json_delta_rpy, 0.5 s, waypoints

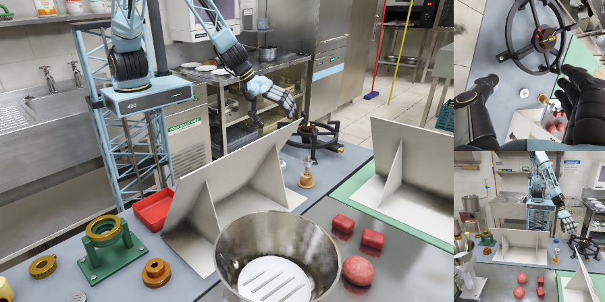R 581 351 155, 39 38 -84, 78 34 52, 121, tips 0 -75 177, 30 69 179, 0 69 179, -30 69 178. Camera 1333 -410 587, -72 50 -48, 59 80 -5

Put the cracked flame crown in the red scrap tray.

{"arm": {"position": {"x": 10.0, "y": 25.3, "z": 6.4}, "rotation": {"roll": -3.2, "pitch": 0.1, "yaw": 11.0}, "grip": 0.57, "thumb": {"thumb_x": 0.0, "thumb_y": 15.0, "thumb_z": -0.5}, "index": {"index_x": 0.0, "index_y": -20.8, "index_z": -0.6}, "middle": {"middle_x": 0.0, "middle_y": -20.8, "middle_z": -0.6}, "ring": {"ring_x": 0.0, "ring_y": -21.3, "ring_z": -0.1}}}
